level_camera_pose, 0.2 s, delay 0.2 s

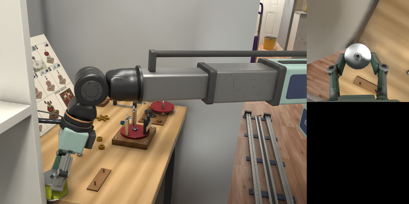R -199 421 588, -34 94 -10, -28 0 96, 59. Base. Camera 466, 2 36 93, 100 -4 0
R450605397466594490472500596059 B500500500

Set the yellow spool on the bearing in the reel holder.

R452602400466594491474500596053
